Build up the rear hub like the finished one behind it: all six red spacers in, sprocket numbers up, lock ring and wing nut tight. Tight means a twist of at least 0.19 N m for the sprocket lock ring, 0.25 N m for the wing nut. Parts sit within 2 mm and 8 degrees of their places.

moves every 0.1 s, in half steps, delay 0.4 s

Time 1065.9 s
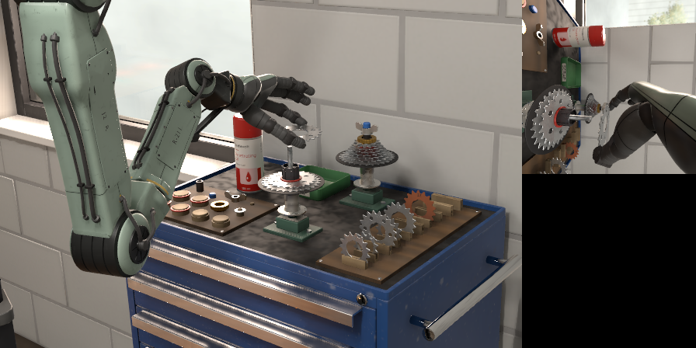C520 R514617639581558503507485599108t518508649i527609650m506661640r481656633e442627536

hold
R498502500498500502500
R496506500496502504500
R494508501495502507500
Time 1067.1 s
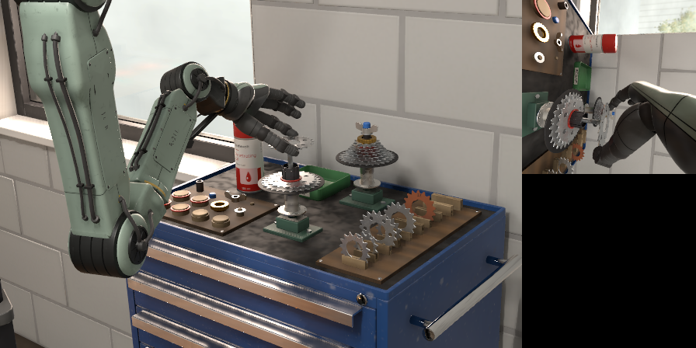C520 R511622639579562500506492599108t518508649i527609650m506661640r481656633e443627538

R500510500500500502500
R498510500
R500510500
R500510498
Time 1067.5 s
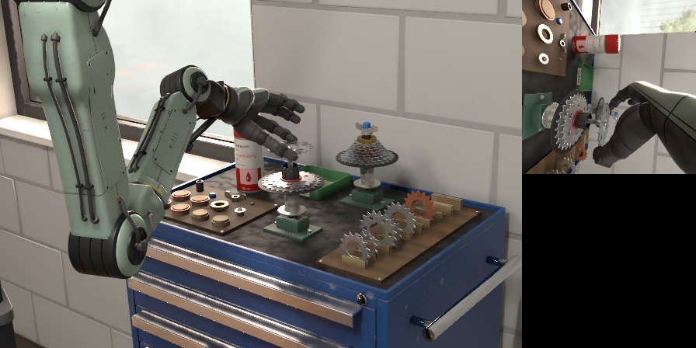C520 R511624639579562499506493600108t518508649i527609650m506661640r481656633e442627537

R500510498
R500510500
R500510500
R500510500
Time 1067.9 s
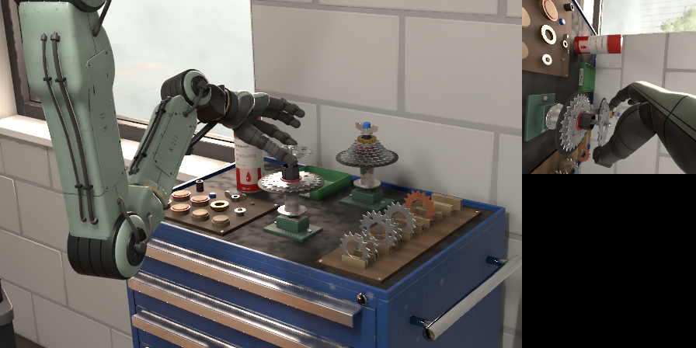C520 R511626640578562500507493600108t518508649i527609650m506661640r481656633e442627537

R500510500
R500512500
R500512500
R500510500
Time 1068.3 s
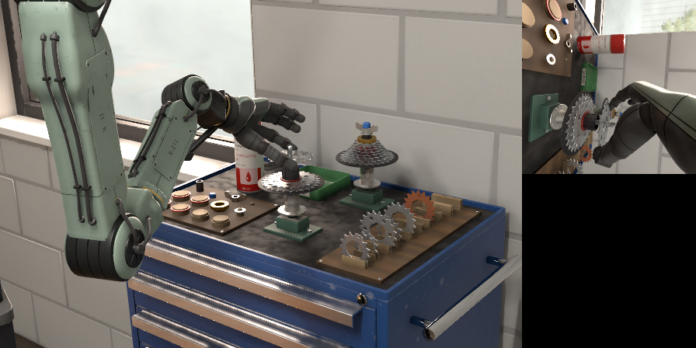C520 R511629639578562499507493600108t518508649i527609650m506661640r481656633e442627535

hold
hold
hold
hold
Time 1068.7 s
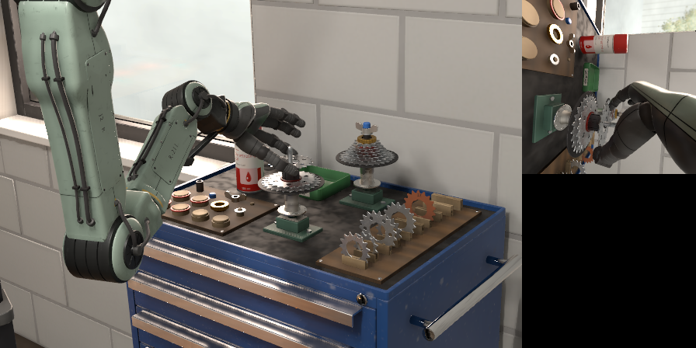C520 R511631639578562499507493600108t518508649i527609650m506661640r481656633e441628534

R500500500
R500502500
R500504502
R500504502
R500504500
R500506500
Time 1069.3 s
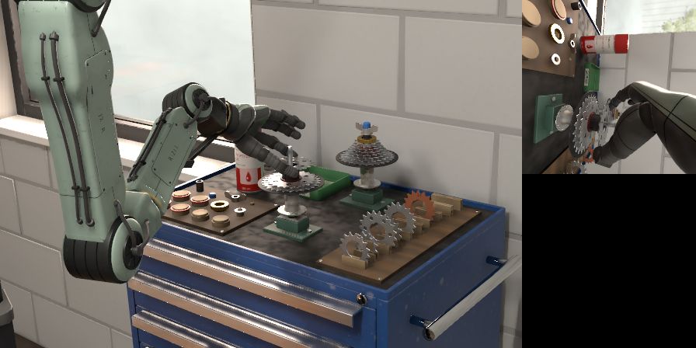C520 R511632639578562500506493600108t518508649i527609650m506661640r481656633e441628534

R500506500
R500508500
R500508500
R500506500
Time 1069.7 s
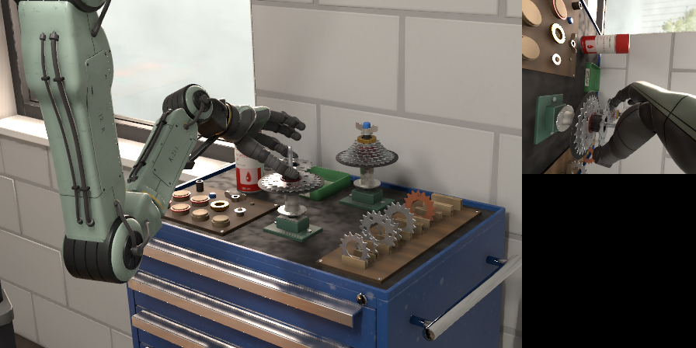C520 R511633640578562500507493600108t518508649i527609650m506661640r481656633e441628534

R500504500
R500504500
R500504500
R500504500
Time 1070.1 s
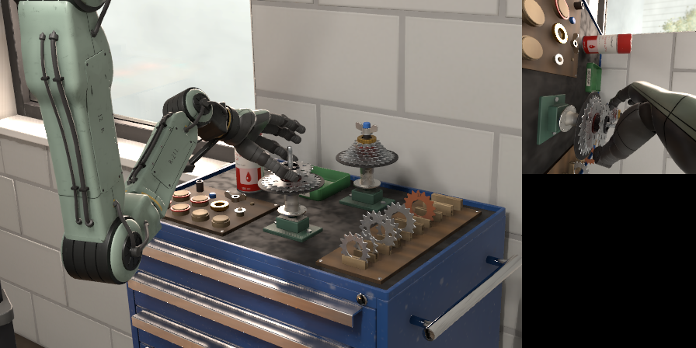C520 R511634640578562499507493600108t518508649i527609650m506661640r481656633e441628534

hold
R500502500
hold
hold
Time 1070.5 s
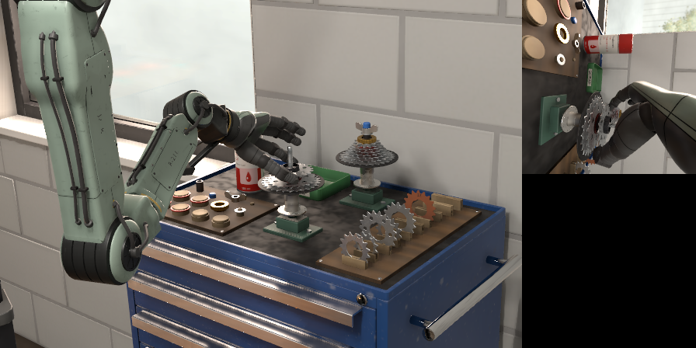C520 R511636640578562499507493600108t518508649i527609650m506661640r481656633e441628533

Rt501508500i500503499
Rt500503500i500501500
Rt500499500i500499500
Ri500498501
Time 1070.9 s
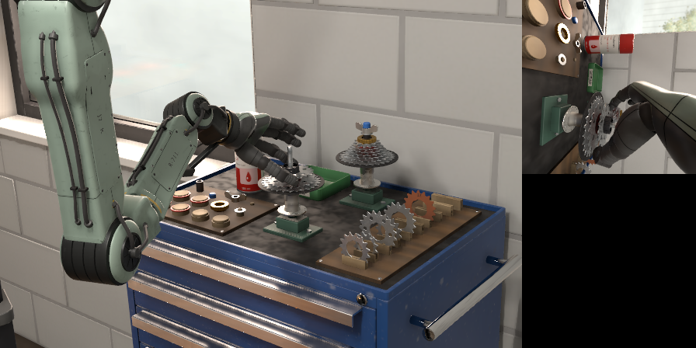C520 R511636640578562499507493600108t518508649i527609650m506661640r481656633e441628533

Rt500498500i500499500
Rt500496500i500503500m500494503r501495503
Rt501488501i500510500m500481508r502485508
Rm500475509r502482509
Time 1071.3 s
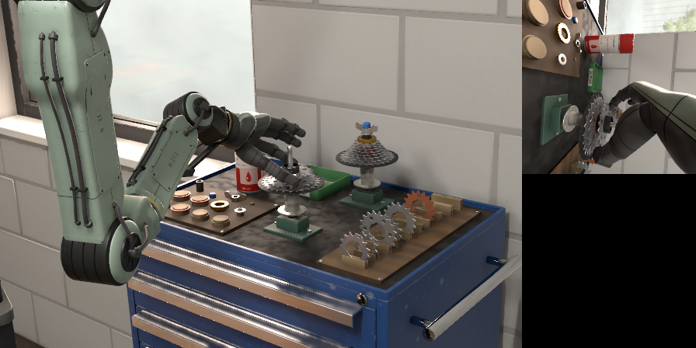C520 R511636639578562499507493600109t518508649i527612650m506661640r481656633e441628533

Rt501491499m500478506r502483507
Ri500501500m500486503r501487504
Rm500492501r501491503
hold
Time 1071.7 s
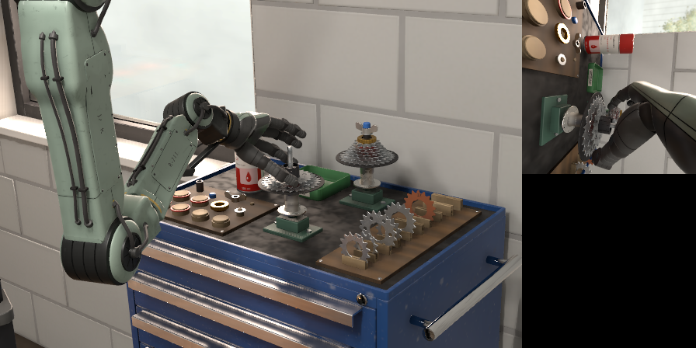C520 R511636640578562500506493600113t518501650i527615650m506652644r482649637e441628533

Rt500499500
Rm499498500r500498500
Rm499497500r500498500
Rm500497500r500497500
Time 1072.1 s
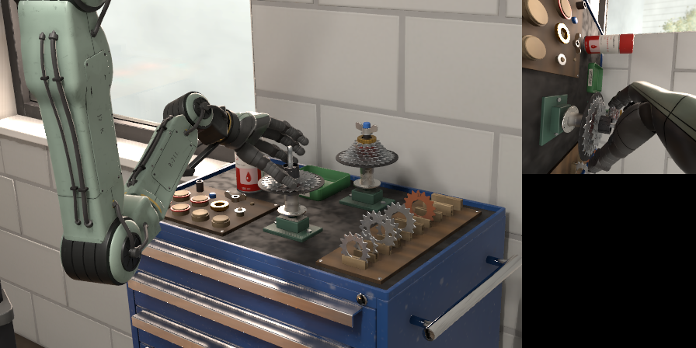C520 R511636640578562500506493600113t519493649i527621650m506628650r483629645e441628533

R498494500m500497500
R494486501m500497500r500497500
R486478502m500497500r500497500
R478474503
R468480504
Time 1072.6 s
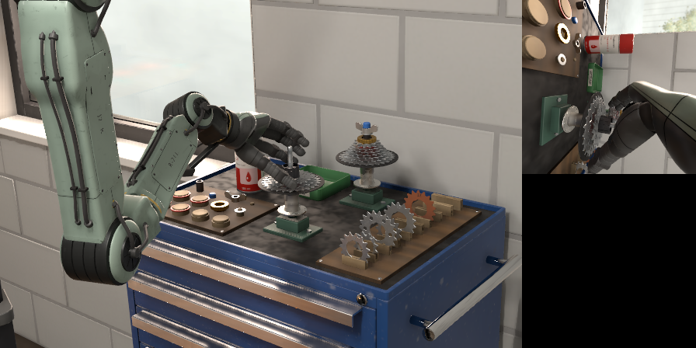C520 R511636640578562500506493600112t519492649i527621650m505624650r484625645e441628533

R460490505
R460498505
R466500504
R476500503
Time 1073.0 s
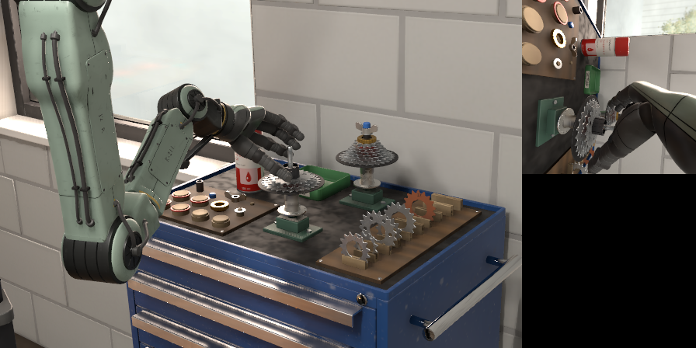C520 R508632640578562500506493600110t519492649i527621650m505621650r484621645e441628534

R482500502
hold
R498500500
hold
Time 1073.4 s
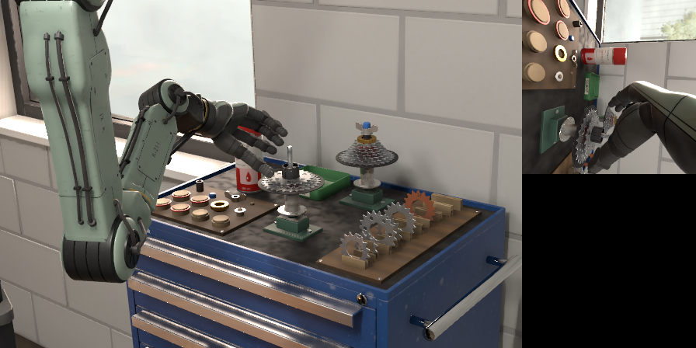C520 R499630641578562500506493600110t519492649i527621650m505621650r484621645e440628534

hold
R494502503t500502500i500498500m500497500r500497500
R489504505t500505500i500495500m500494500r500494500
R483506510500498502500t500508500i500492500m500491500r500491500
R477508513t500509499i500491499m500490500r500490500
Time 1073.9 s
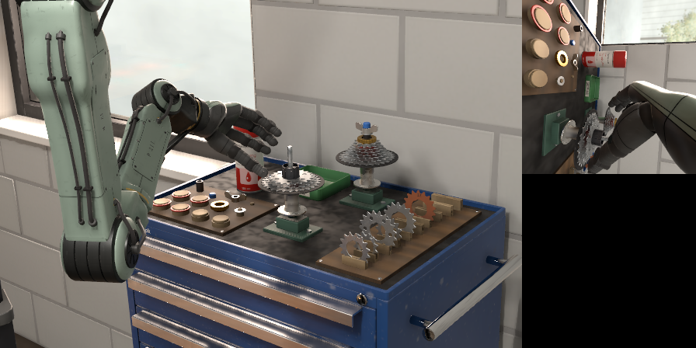C520 R497630642578562500507493600110t519492649i527621650m505621650r484621645e440628534

R471510513500498502500t500510499i500491499m500489500r500490500
R467510514500498502500t500510500i500491500m500489500r500490500
R466510516502498502500t500510500i500490500m500490500r500489500
R466510518500496504500t500510500i500489500m500490500r500489500
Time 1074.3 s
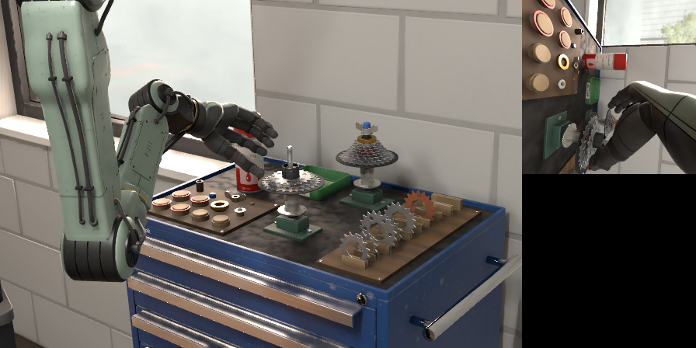C520 R495631643578563500506493600098t519497649i527614650m505614650r484615645e440628534

R468510516500496504500t500509500i500495500m500495500r500495500
R470510516t500503500i500496500m500496500r500496500
R468510516500498502500t500503500i500497500
R467510514500496504500
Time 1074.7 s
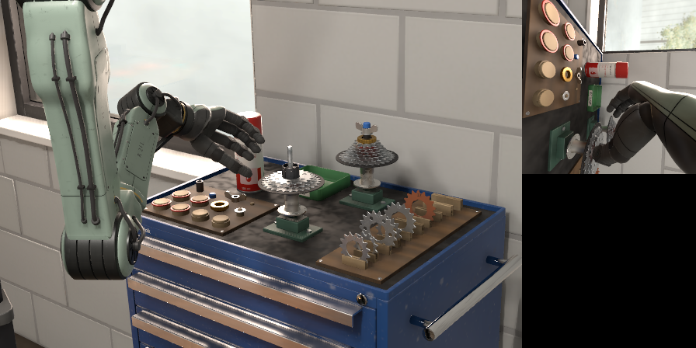C520 R488634646577564501505492600072t519510649i527602650m505600650r484601645e440628535

R467510514t501511499i500493499m500496499
R469510514500498504500t500501500i500499500m500499500
R467510514502498504500
R468512516502496502500
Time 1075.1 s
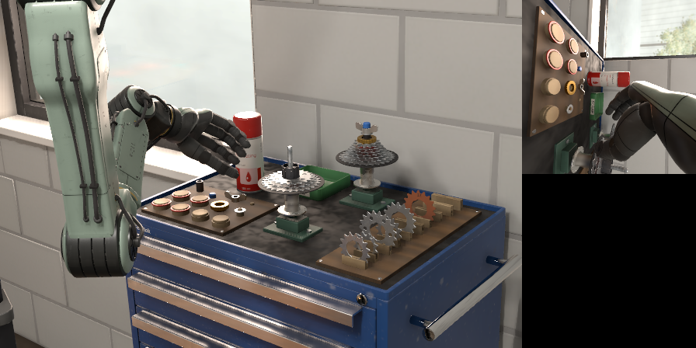C520 R480636651576565503502492600056t519518649i527594650m505594650r484594645e439627538

R468512516500496502500
R468512516500498504500
R468512516500498504500
R472514515500498502500
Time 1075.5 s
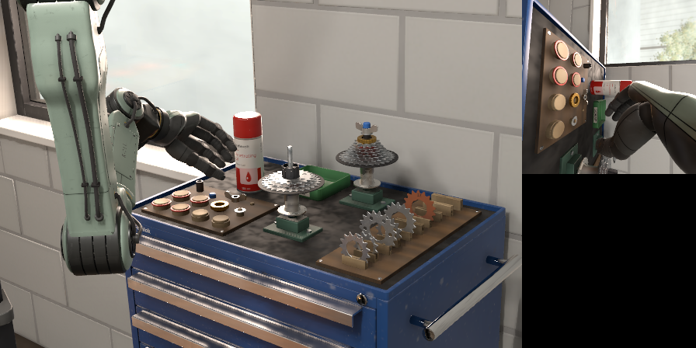C520 R472639654574567506501491600052t519521648i527592650m505592650r484594645e438627540

R472516515500498504500
R469520514500496504500
R471522513
R475524513502498502500
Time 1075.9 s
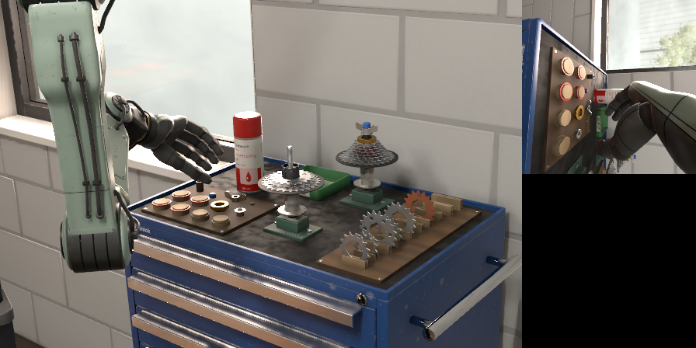C520 R465641658573568507499491600053t519520649i527592650m505592650r484594645e437627542

R479526511
R479528511500498502500
R479528511
R479528509500498502500
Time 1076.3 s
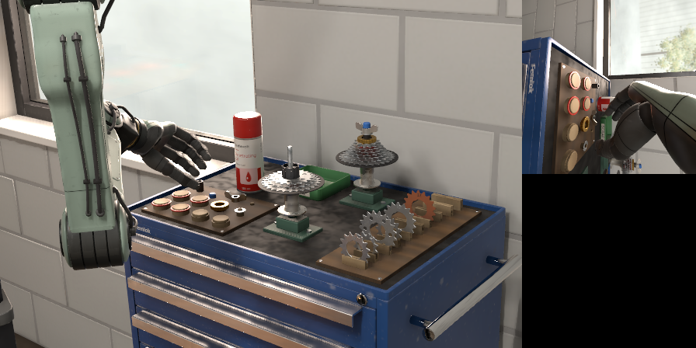C520 R459646661571569509498490599053t519520649i527592650m505592650r484594645e436626544

R481524506
R485520506500498502500
R491516505
R495512505500498502500
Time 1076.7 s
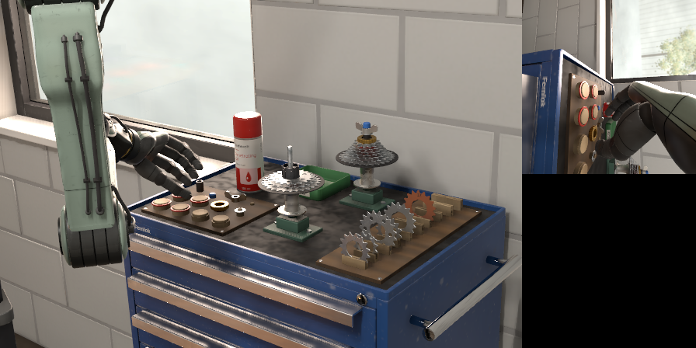C520 R455652664571570509497490599053t519520649i527592650m505592650r484594645e436626545

hold
hold
R500500498
hold
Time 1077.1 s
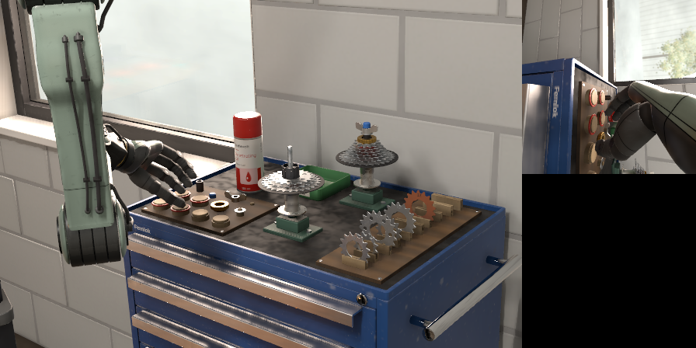C520 R451656665570571510496489599053t519520649i527592650m505592650r484594645e435626546

R500500500
R500502500
R500506500
R500508500
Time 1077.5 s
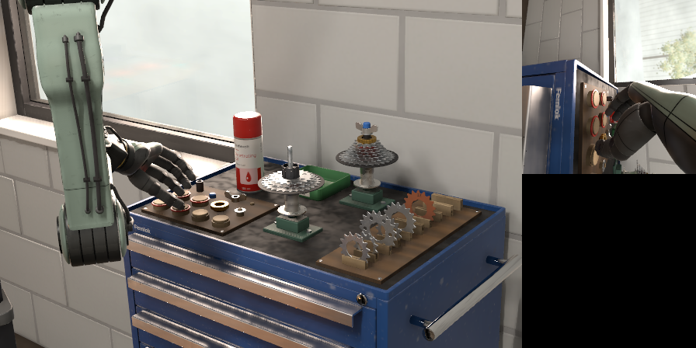C520 R451657666569571511495489599053t519520649i527592650m505592650r484594645e435626546

R500508500
R500510500
R500512500
R500512500
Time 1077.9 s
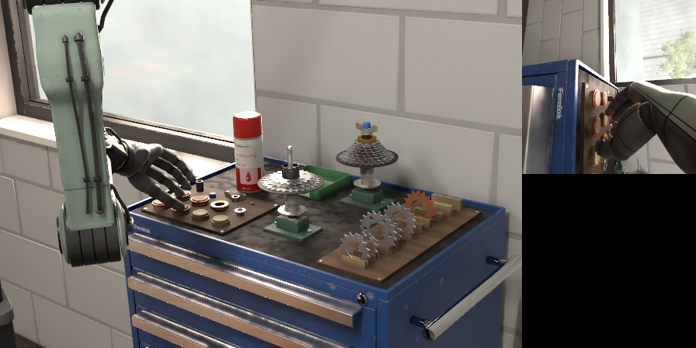C520 R451658665569571511495489599053t519520649i527592650m505592650r484594645e435626546

R500510500
R500508502
R500506502
hold
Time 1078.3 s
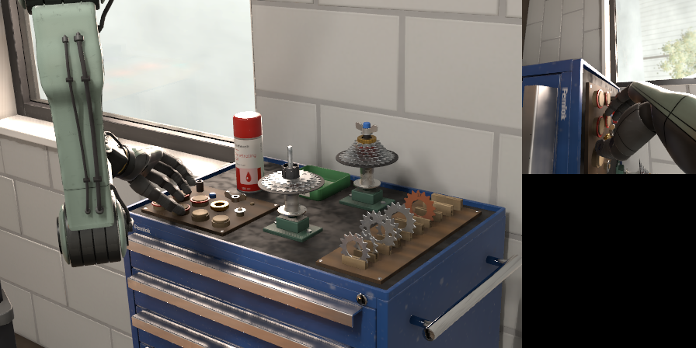C520 R451661666569571511495489599053t519520649i527592650m505592650r484594645e435626546

hold
hold
Rt500503500i500497500m500497500r500497500
Rt500504500i500495500m500495500r500495500
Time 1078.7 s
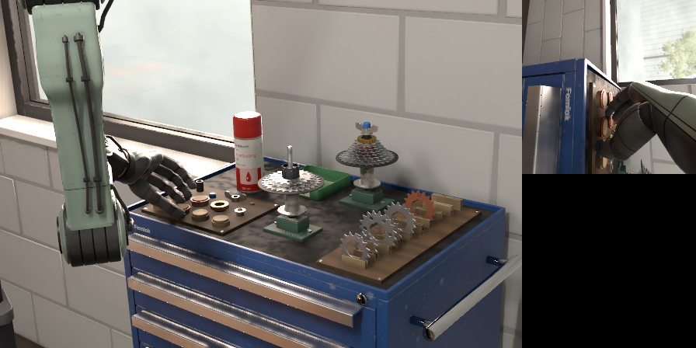C520 R451662666569571511495489599053t519520649i527592650m505592650r484594645e435626546

Rt500504500i500495500m500495500r500495500
Rt500504500i500495500m500495500r500495500
Rt500504500i500495500m500496500r500495500
Rt500504500i500497500m500497500
Rt501500500i500499500m499500500r500497500
Rt501503499i500498499m500500499r500495500
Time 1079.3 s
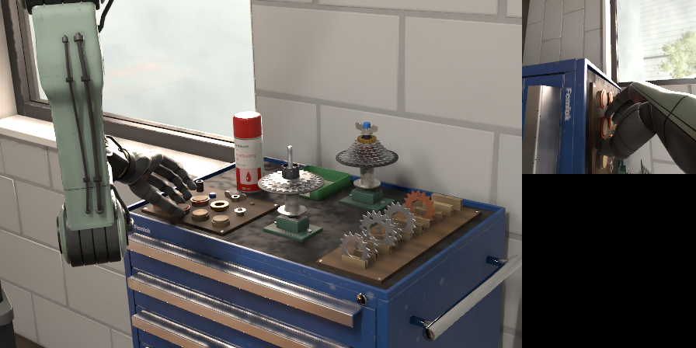C520 R451662666569571511495489599043t519524649i527586650m505586650r484588645e435626546

Rt501505499i500497499m500499499
Rt500506499i500496500
hold
Rm500499500r500499500
Ri500495499
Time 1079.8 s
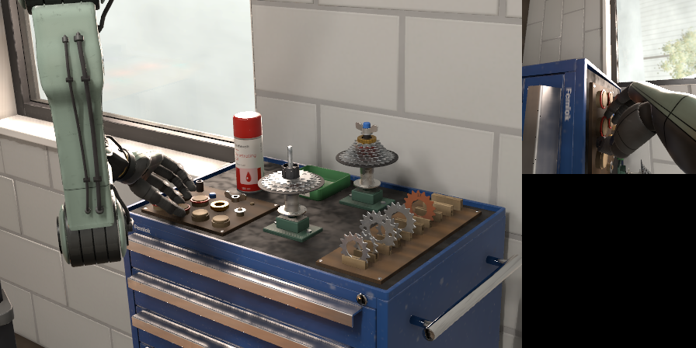C520 R451662666569571511495489599039t520526648i527584650m505584649r484581645e435626546

Rt501505500m500498501r500499500
Rr500499500
Rt500503500i500498500m500499500
Rt500500499i500501500m500501499r500501500
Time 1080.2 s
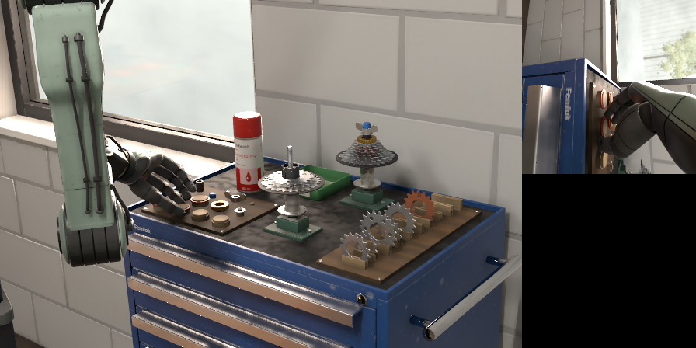C520 R451662666569571511495489599037t519527648i527584650m505583649r484579645e435626546

Rm500502499
Rt500499500i500501500m500503500r500502500
Rt500499500i500501500r500502500
Rt500498500i500502500m500502500r500502500
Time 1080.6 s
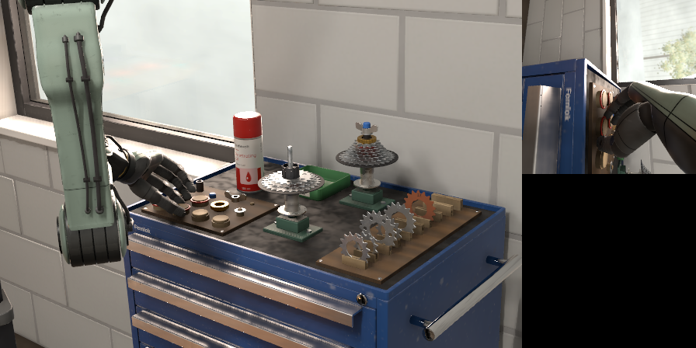C520 R451662666569571511495489599037t519527649i527584650m505581649r484578645e435626546

Rm500502500r500502500
Ri500503500m500503500r500503500
R500502500i500502500r500506500
R502504500i500501500m500502501r500506500
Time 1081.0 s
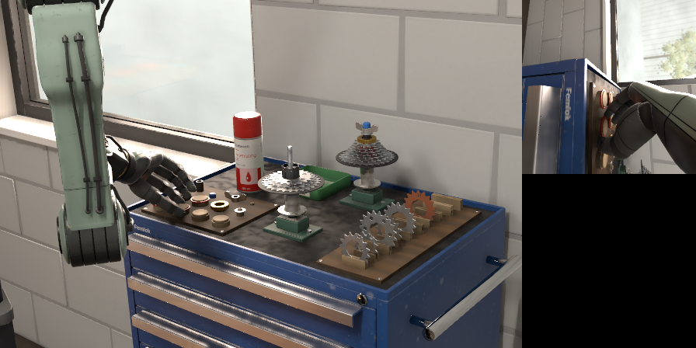C520 R451662666569571511495489599041t519525648i528586650m505584649r484581645e435626546

hold
Ri500499500
Rt501500501
hold
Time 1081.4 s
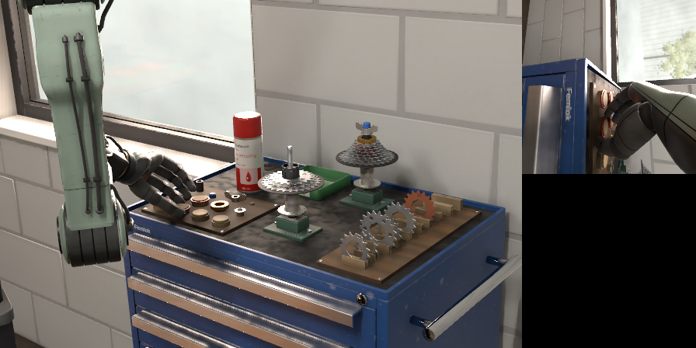C520 R451663666569571511495489599045t519524648i528589650m505587649r484586645e435626546

hold
Rt501503500i500495500m500496500r500496500
Rt501501500i500498500m500499500r500495500
Rt501506499i500496499m500499499
Rt501507499i500496499m500499499
Ri500497499r500496500
hold
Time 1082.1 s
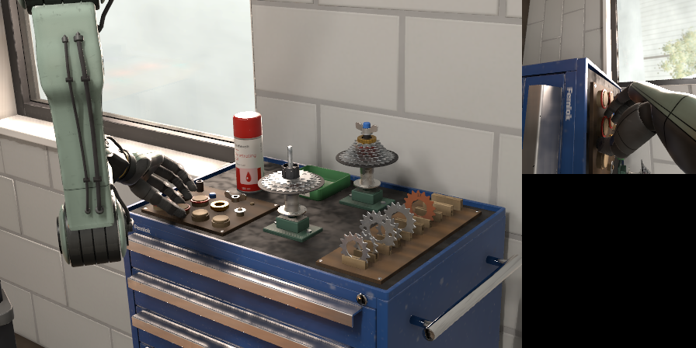C520 R451663666569571511495489599041t519525649i528585650m505586650r484585645e435626546

Ri500497499
Rt501505499m500499500
hold
R500498500
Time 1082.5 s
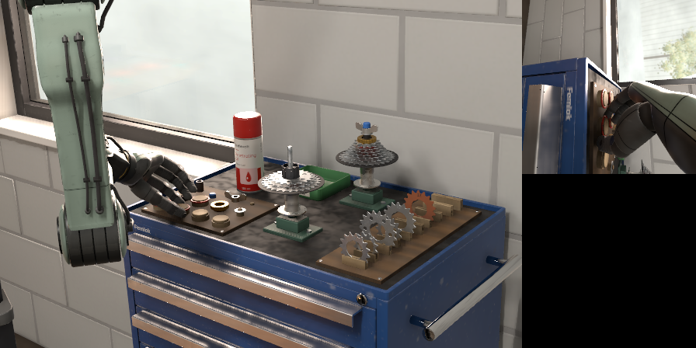C520 R451663666569571511495489599038t519527648i528585650m505585649r484581645e435626546

R498492500
R498488500t501505499
R500486500
R500482500t501504500
R500476500t500502500i499497500m500501501
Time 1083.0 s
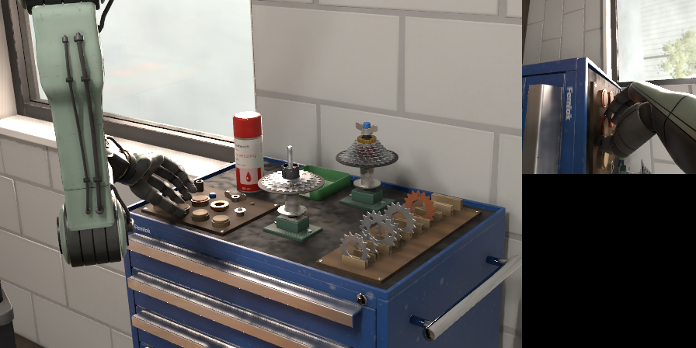C520 R451663666569571511495489599038t519528648i528585650m505584649r484580645e435626546

R500468500
R500456498
R502444496
R502436498
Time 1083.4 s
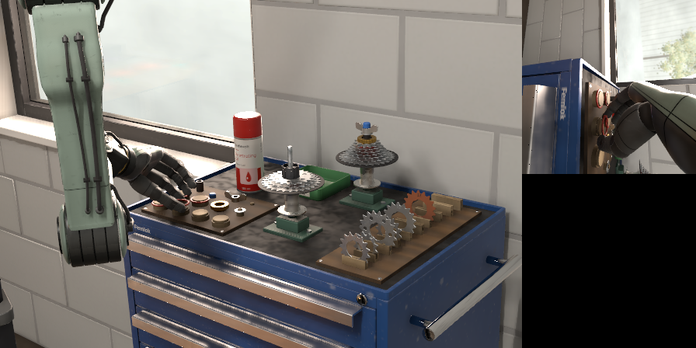C520 R451660666569571511495489599037t519528648i528585650m505584649r484580645e435626546

R504434500
R508434499
R517440494
R533450488
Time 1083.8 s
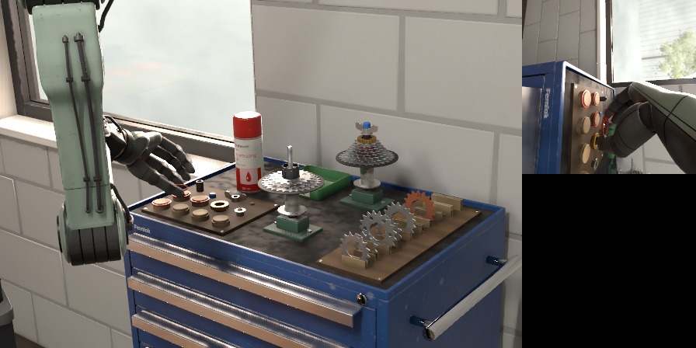C520 R451648665569571511495489599038t519528648i527585650m505585650r484580645e435626547

R546460481
R554468476
R556470475t500504499i500496499m500499499r500499500
R556470479t500505499i500495499
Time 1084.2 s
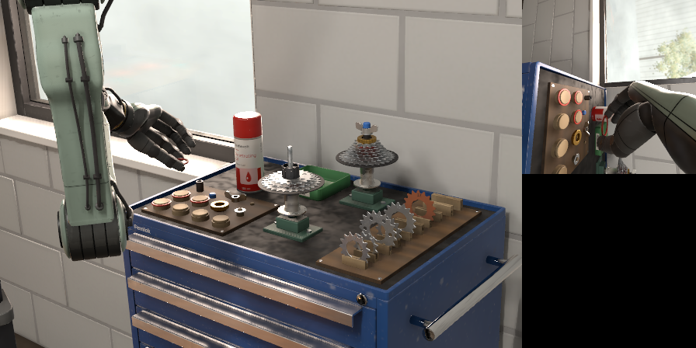C520 R454634664569571511495489599038t519528648i527585650m505585650r484580645e435625550

R554470482
R554472482t501506499m500499500
R556472477
R557470475
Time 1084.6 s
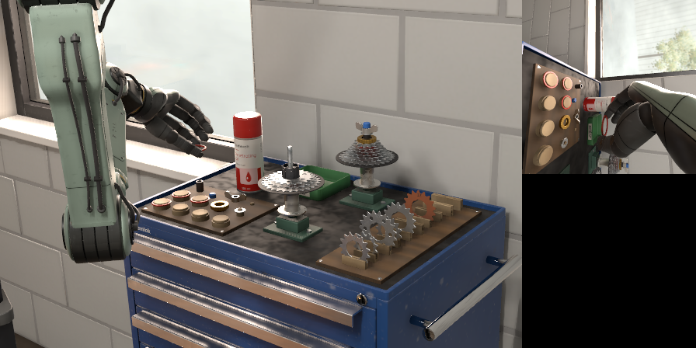C520 R466627659569571511495489599038t519528648i527585650m505584649r484579645e438626547

R557470475
R556472475
R557478475
R559486475
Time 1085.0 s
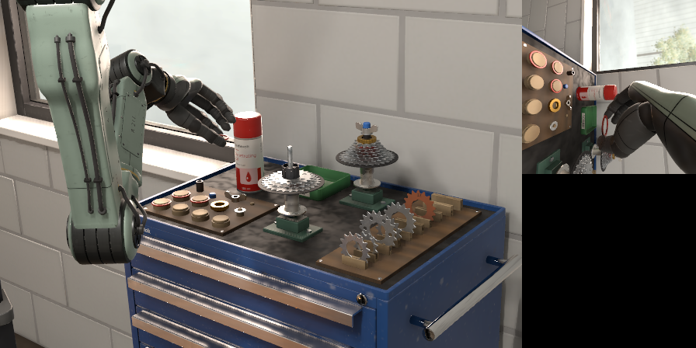C520 R478620654569571511495489599037t519528648i527585650m505583649r484579645e440626546

R561496475500502498500
R563502474
R561508475
R560512477
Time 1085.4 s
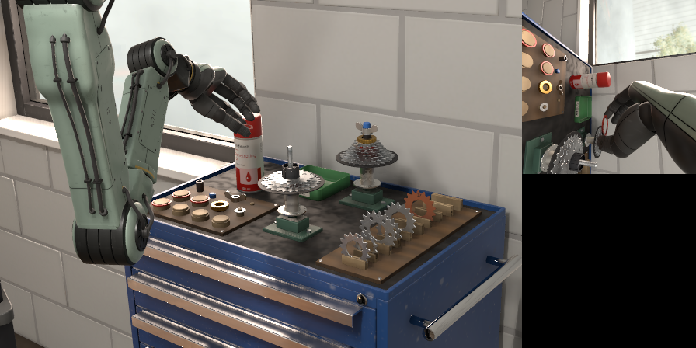C520 R491615648569571511495489599036t519528648i527585650m505583649r484579645e443626545

R548526482
R531546486
R513554492t501504499
R504550496t501503500
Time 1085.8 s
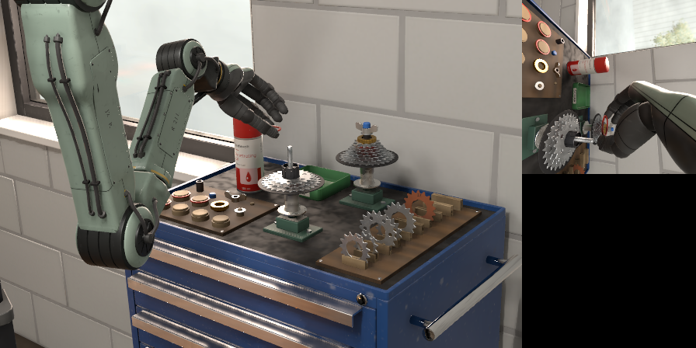C520 R503615643570571511496489599036t519528648i527585650m505583649r484579645e445627543

R500540498i500496500
R498530500t501503500m500501501
R498518502i500497500
Ri500497499
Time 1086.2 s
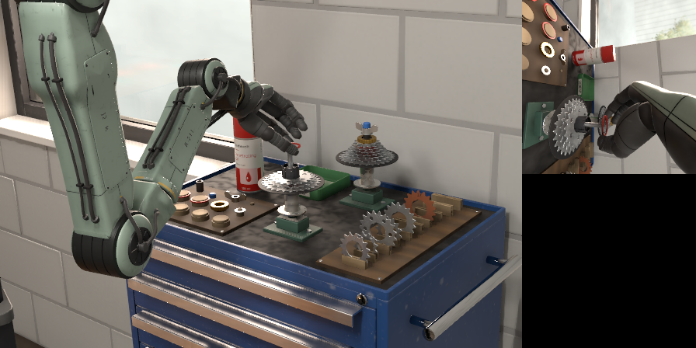C520 R511624640570571510496490599036t519528648i527585650m505583649r484579645e444627537

hold
R500500498
hold
R500500500
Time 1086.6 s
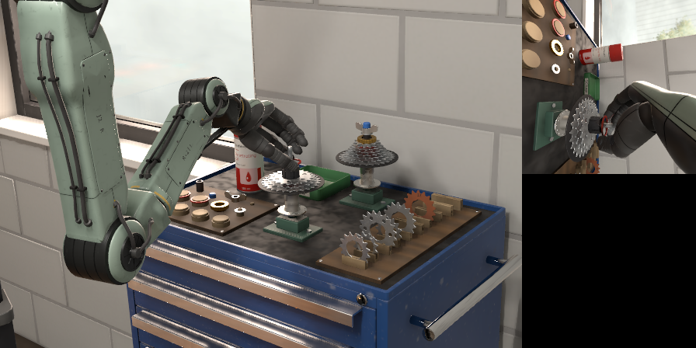C520 R511631640570571510496490599038t519528649i527585650m505584650r484579645e442628534

R500502502
hold
R500504502
R500506500
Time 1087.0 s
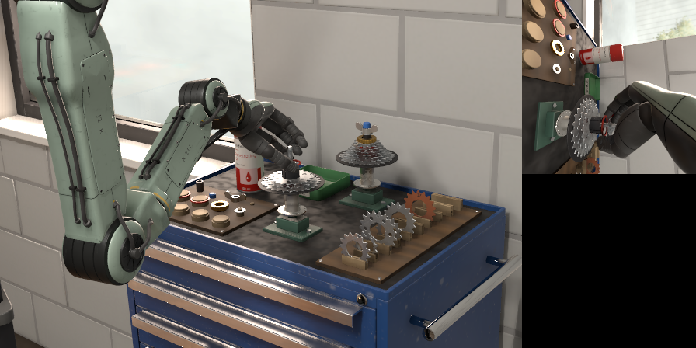C520 R511631640570571510496489599038t519528649i527585650m505584650r484579645e442628534

hold
R500504498
R500506500
R500508500
